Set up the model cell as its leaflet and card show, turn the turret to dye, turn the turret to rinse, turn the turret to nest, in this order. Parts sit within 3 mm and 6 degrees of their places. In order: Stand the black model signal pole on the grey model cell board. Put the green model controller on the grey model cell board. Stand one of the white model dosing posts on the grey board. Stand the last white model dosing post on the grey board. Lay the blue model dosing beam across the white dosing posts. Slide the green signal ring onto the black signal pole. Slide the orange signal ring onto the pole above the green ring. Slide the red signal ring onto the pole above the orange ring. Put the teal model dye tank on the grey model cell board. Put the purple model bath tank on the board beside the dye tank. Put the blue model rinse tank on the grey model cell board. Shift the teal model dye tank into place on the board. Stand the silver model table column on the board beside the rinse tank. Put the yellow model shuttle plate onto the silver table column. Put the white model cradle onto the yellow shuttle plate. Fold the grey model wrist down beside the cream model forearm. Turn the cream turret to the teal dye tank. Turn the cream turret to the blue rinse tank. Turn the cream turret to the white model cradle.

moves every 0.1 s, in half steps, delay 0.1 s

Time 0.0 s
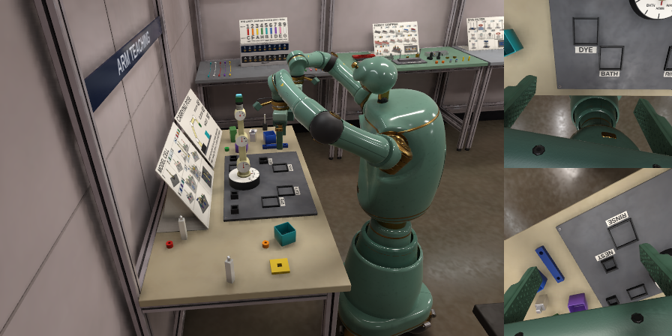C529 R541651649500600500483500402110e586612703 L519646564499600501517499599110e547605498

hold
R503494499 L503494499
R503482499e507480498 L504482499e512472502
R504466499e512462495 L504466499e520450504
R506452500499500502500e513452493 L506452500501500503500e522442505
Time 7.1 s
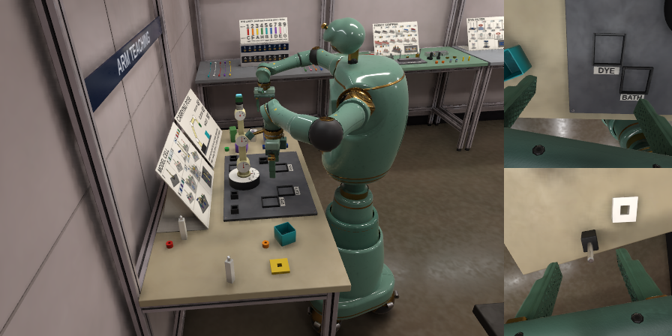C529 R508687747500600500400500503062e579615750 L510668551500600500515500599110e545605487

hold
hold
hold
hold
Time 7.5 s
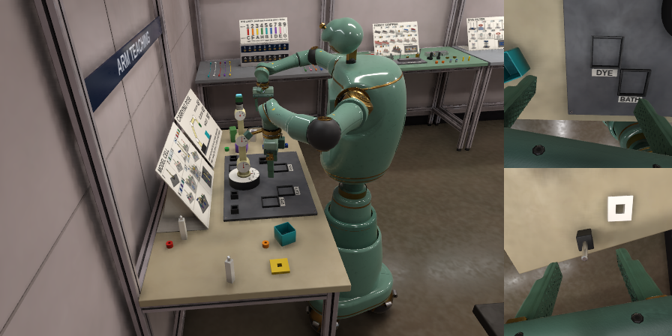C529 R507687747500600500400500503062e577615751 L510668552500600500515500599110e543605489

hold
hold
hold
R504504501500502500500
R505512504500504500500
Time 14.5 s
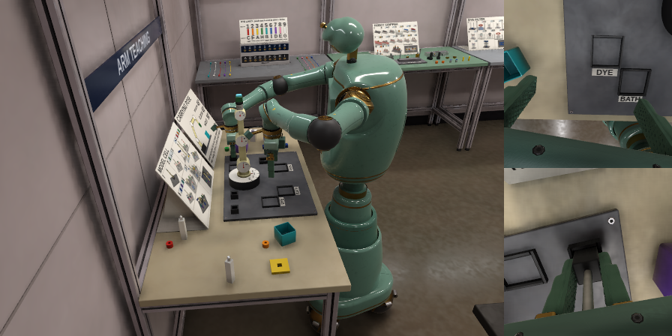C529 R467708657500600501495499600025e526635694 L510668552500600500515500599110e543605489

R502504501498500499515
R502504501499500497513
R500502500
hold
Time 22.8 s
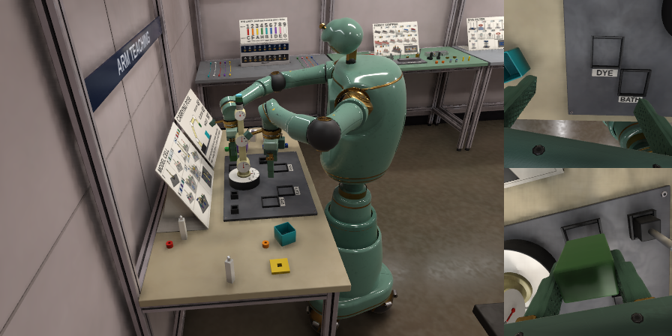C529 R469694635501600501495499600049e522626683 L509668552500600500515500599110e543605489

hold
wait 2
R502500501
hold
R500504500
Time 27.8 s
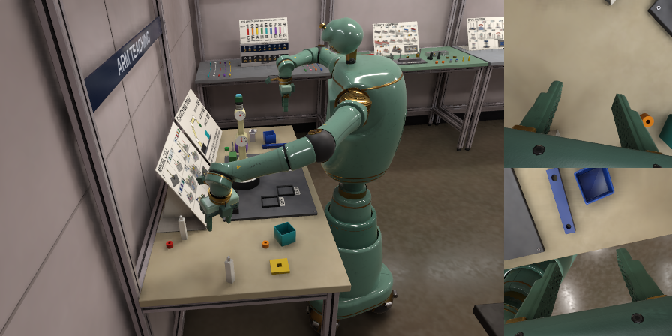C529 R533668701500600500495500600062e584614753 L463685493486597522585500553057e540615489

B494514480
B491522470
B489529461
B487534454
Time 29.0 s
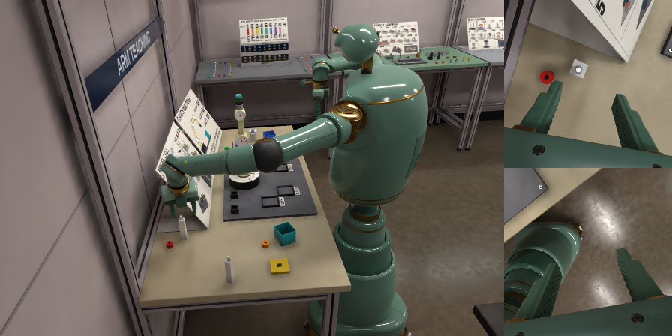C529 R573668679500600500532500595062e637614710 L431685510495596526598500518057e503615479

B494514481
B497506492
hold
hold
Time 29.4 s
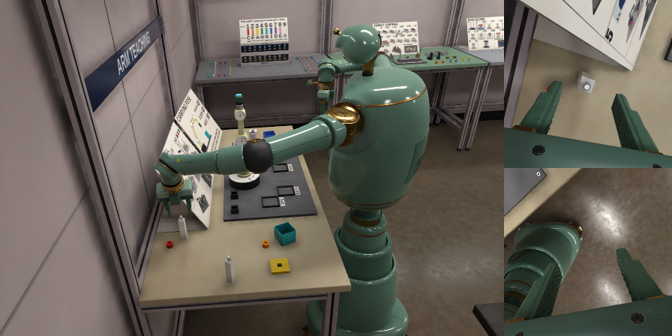C529 R577668675500600500537500593062e645614701 L428685513497597526599500514057e497615479

hold
hold
hold
hold
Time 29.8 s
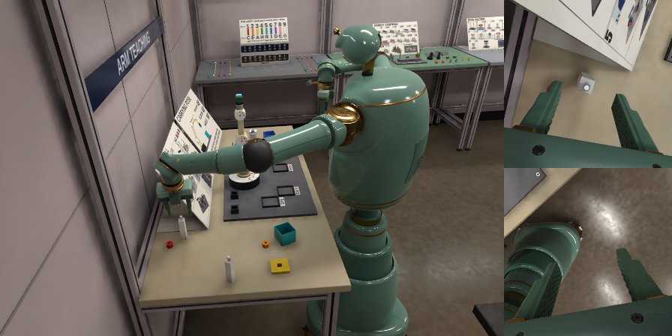C529 R577668675500600500536500593062e645614701 L428685513497597526599500514057e497615479

hold
L499504504500506500500
L500512506500514500500
L499526510500518500500
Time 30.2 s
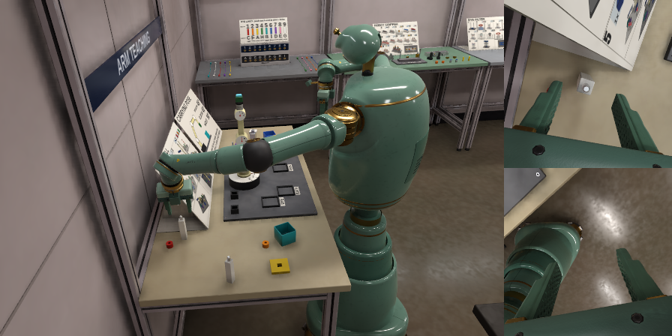C529 R577668675500600500536500593062e645614701 L428685514497597526599500511057e497615479

L499538510500518500500
L500550506500512500500
L500556500
L500554500
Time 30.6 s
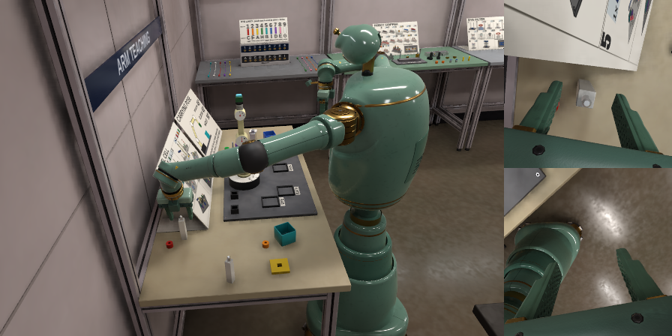C529 R577668675500600500536500593062e645614701 L428695516501597526600499500057e494619484

L500546500
L502530501
L501514498
L501504498
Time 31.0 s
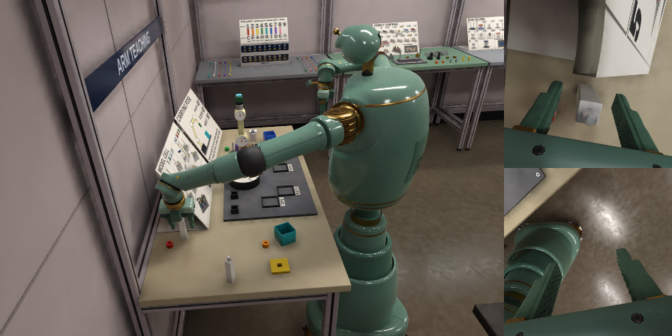C529 R577668675500600500536500593062e645614701 L427703516501597526600499500057e493623487

hold
hold
L500500500499500502460
L500500500500500500460
L502498501500500500466
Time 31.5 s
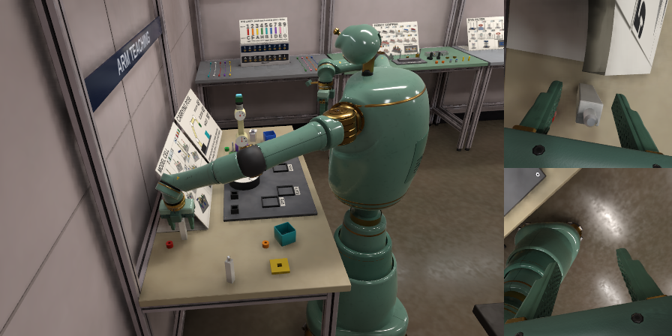C529 R577668675500600500536500593062e645614701 L427704516500597526600500500046e493623487

hold
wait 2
L501498498500500500490
hold
L501498498
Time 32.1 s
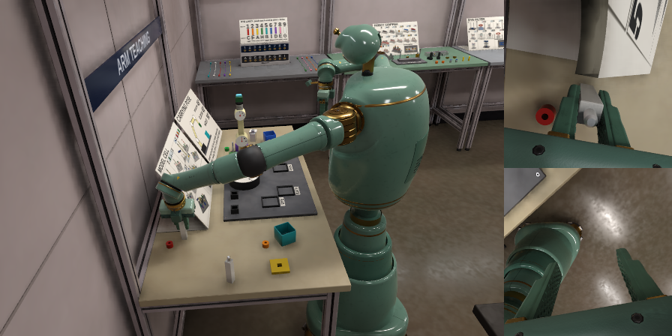C529 R577668675500600500536500593062e645614701 L427704516500597526600500500019e493623486

L501498498
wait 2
L505490497
L510480495500502500500
L530470484500508500500
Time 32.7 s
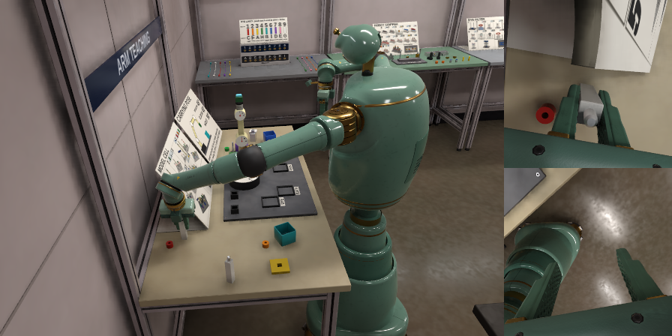C529 R577668675500600500536500593062e645614701 L428703515500597526600500500019e493623486

L553464473500514500500
L575462469500520500500
L589462478501524498500
L589462509501524498500
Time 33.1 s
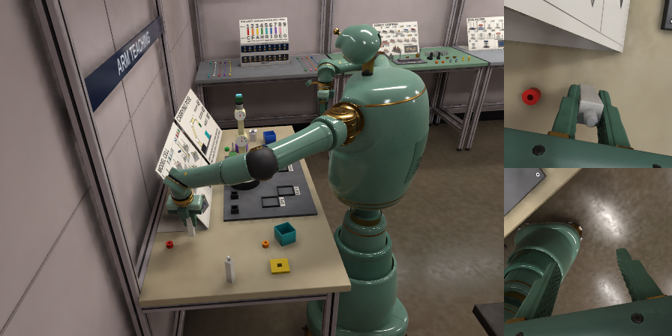C529 R577668675500600500536500593062e645614701 L438696511501597525600501490019e501619473

L584464541501524498500
L575466561501524496500
L567470565501524496500
L548478553501518498500
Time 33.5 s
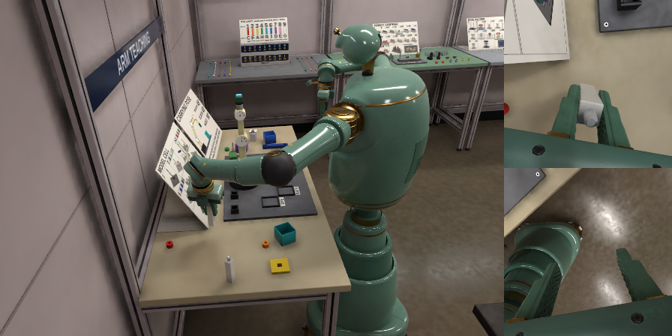C529 R577668675500600500536500593062e645614701 L456688517506597525596501473019e510618464

L531486535501510498500
L515492517
hold
hold
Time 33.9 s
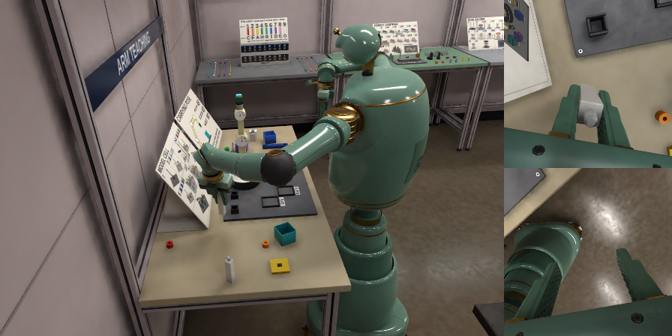C529 R577668675500600500536500593062e645614701 L463685526509597524594500465019e510617464

L502500501500502500500
hold
B500501501
B499504509
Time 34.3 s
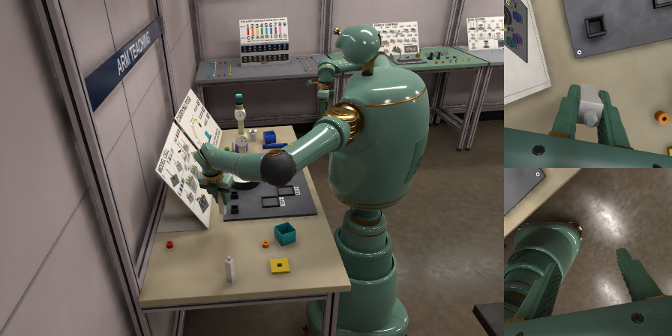C529 R577668675500600500536500593062e645614701 L463685526509597524593500464019e510617464

B496508523
L499500496 B493514538
B491520551
B489523561
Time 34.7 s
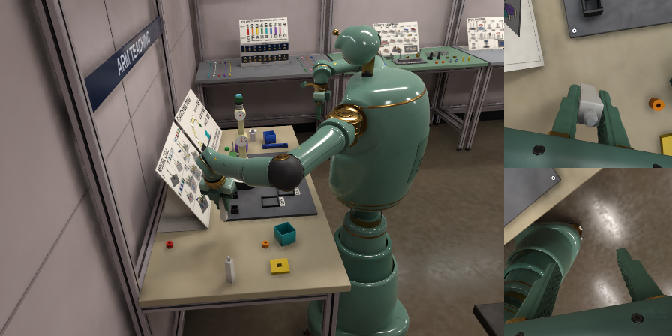C529 R570668670500600500530500595062e635614699 L466685513508597524595500470019e516617454

B488525567
B488525569
B488524566
B490522558
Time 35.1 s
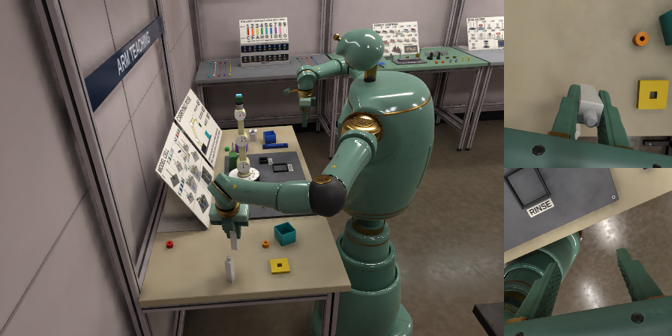C529 R549668648500600500511500599062e607614691 L478685474503597526599500489019e539617427

B492518547
B495512533
B497506517
hold
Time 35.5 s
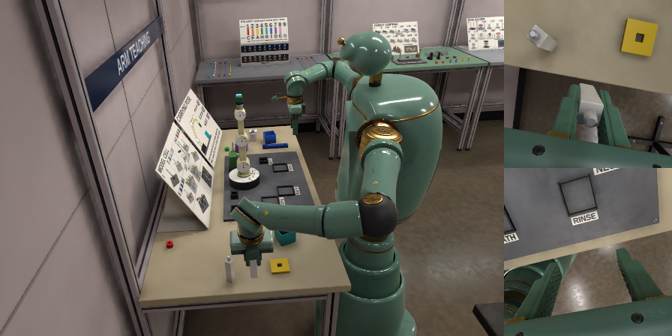C529 R537668630500600501496499600062e588614681 L492685448499596526600500504019e559617411

hold
hold
hold
L499500516
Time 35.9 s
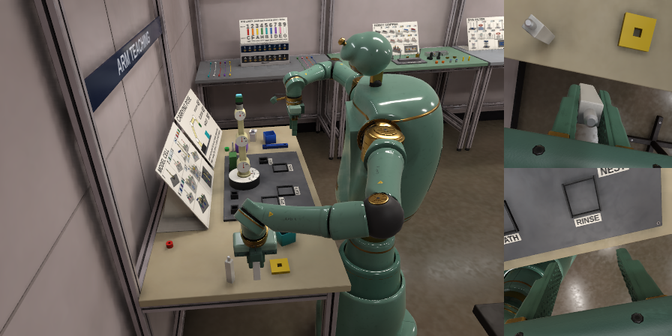C529 R536668630500600500496500600062e587614681 L493685447499597526600500505019e560617410

L496498541
L487498574
L483500600
L483500614
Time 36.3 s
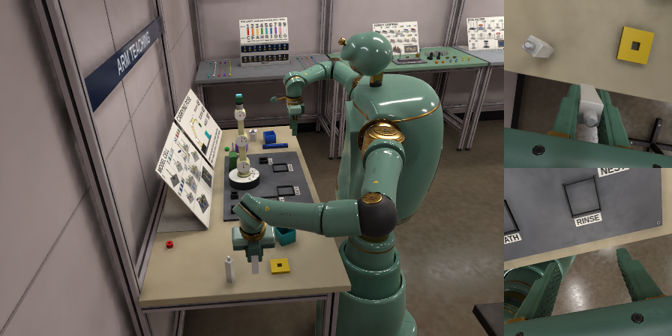C529 R536668630500600500496500600062e587614681 L491685456499597526600500505019e555617411

L481498620
L482498622e422494547
L483498620e419490556
L481498622
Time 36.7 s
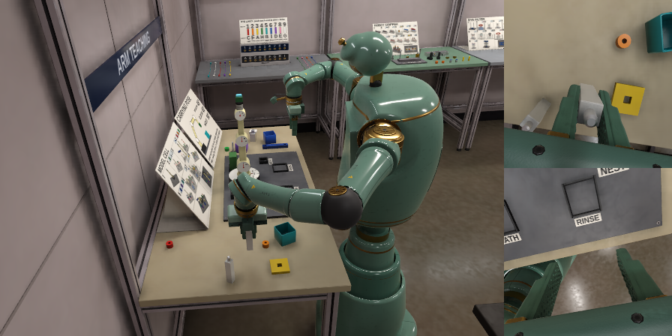C529 R536668630500600500496500600062e587613681 L487685482499597526600500505019e539617420

L481500622
L481498620
L481498620
L481498622
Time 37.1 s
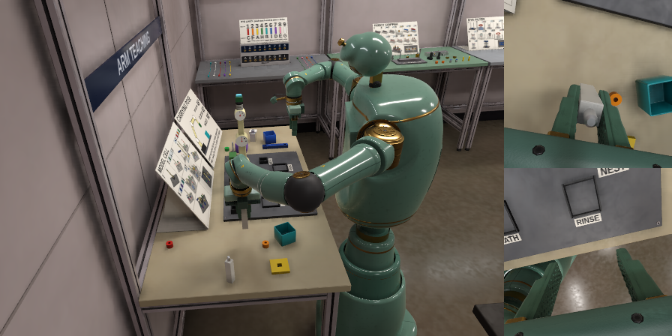C529 R536668630500600500496500600062e587614681 L482685509499597526600499505019e522616436

L481498622
L479498621
L479498621e463498612
L481498622
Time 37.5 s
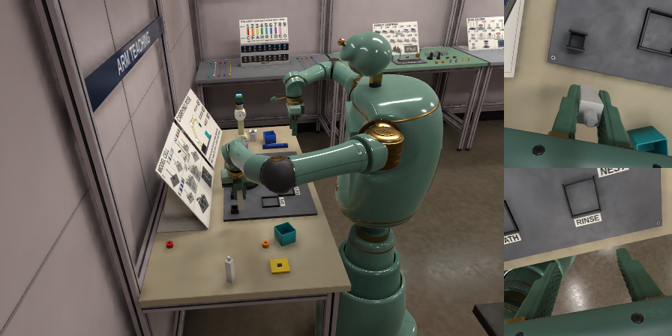C529 R536668630500600500496500600062e587614681 L478685536500597526600499504019e509617458

L481498622
L480500617
L480498609
L484498583
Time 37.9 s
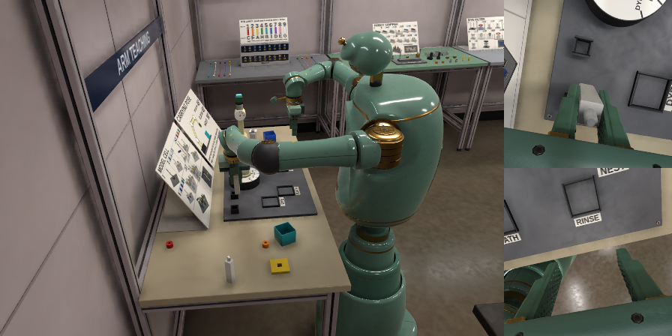C529 R536668630500600500496500600062e587613681 L474686562500597526600499504019e505618484

L490498551
L495498522
hold
hold
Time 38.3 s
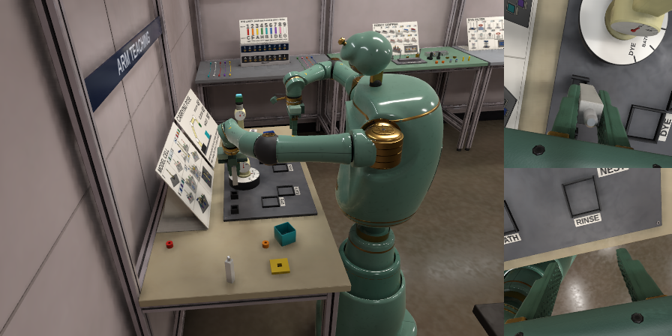C529 R536668630500600500496500600062e587613681 L472686575499597526600500505019e506620498

L498498499
hold
hold
L499508497
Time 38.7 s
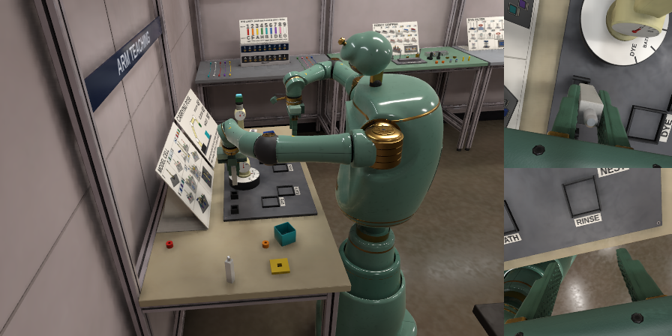C529 R536668630500600500496500600062e587613681 L471685575499597526600500505019e506620498

L497518497
L492528498
L492536500
L496536501
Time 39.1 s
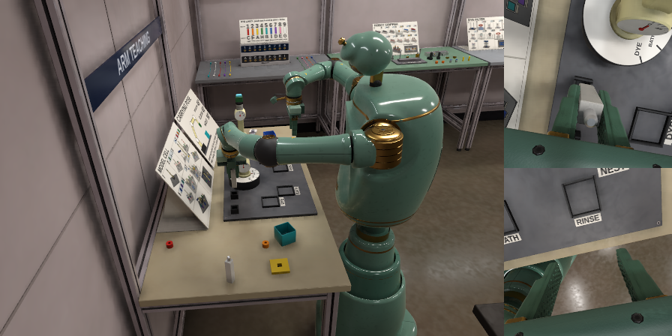C529 R536668630500600500496500600062e587613681 L470689575499597526600499505019e507623499

L500532500e503514505
L501526498501500503500e499508502
L501522498
L501532498
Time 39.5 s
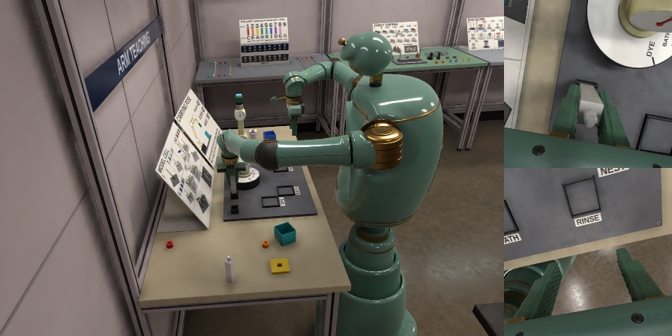C529 R536668630500600500496500600062e587614681 L470695575498596527600500505019e507626500

L501542498
L500542500
L501536498
hold
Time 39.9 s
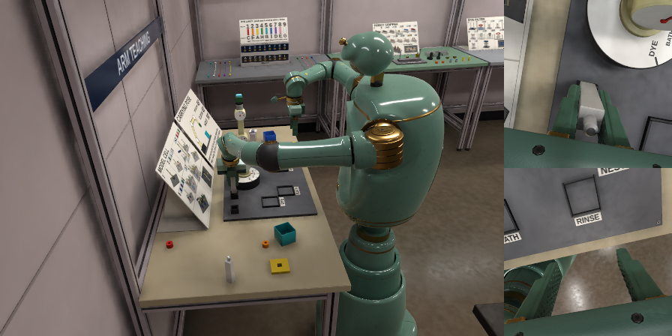C529 R537668630500600500496500600062e587614681 L470697575498596528600501505019e507628500

hold
hold
hold
L500506500
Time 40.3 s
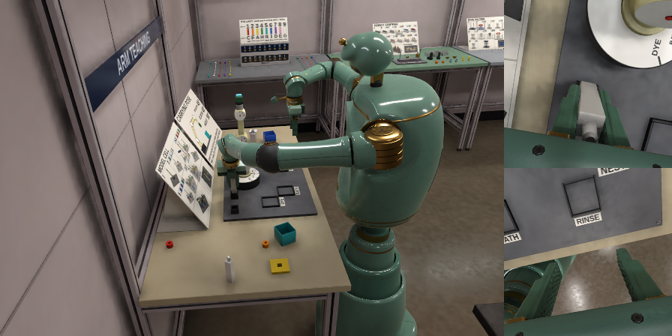C529 R537668630500600500496500600062e587614681 L470699575498596528600500505019e507629501

L500490500500500500500
L500476500
L501464498
L503464499
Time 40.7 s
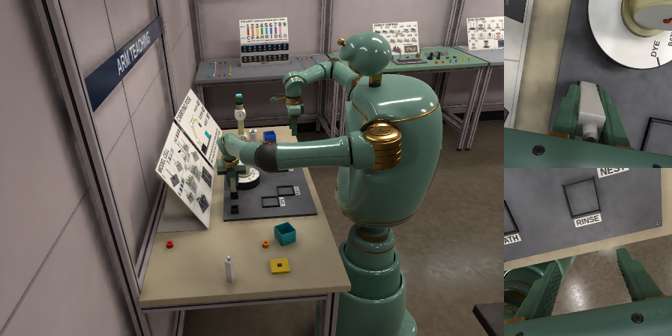C529 R536668630500600500496500600062e587614681 L469697575498596528600501505020e507627500

L502468501
L500476500
L501484498
L501490498
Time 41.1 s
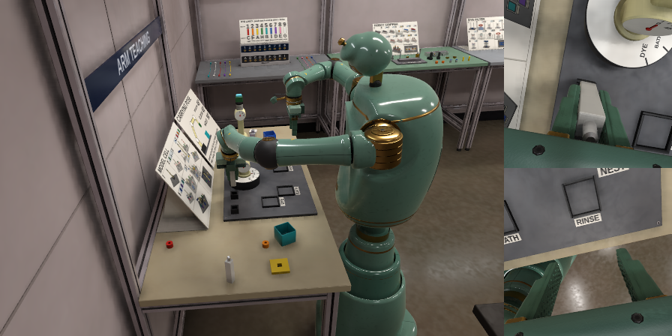C529 R536668630500600500496500600062e587614681 L470690575498596528600501505020e506623498

hold
hold
L502500501
hold
L503506499498500499500
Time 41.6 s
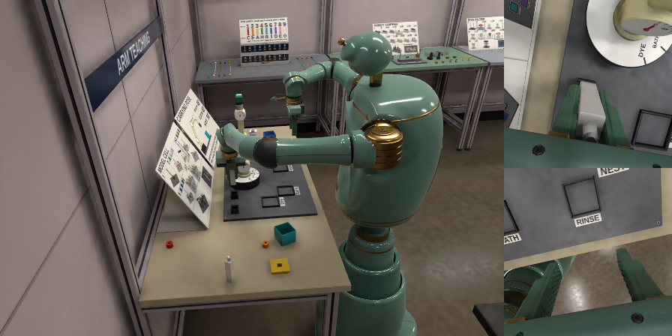C529 R536668630500600500496500600062e587614681 L470689575498596528600501505020e506623498

L501516496
L501526496498500499500
L501530496496500499500
L501526498
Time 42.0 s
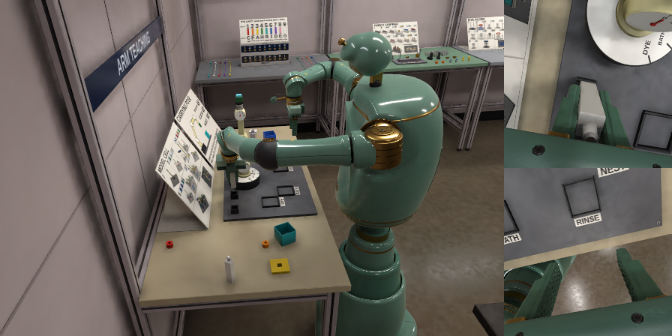C529 R536668630500600500496500600062e587614681 L470694574499597526600500505020e507625499

L501516498
L501508498
hold
hold
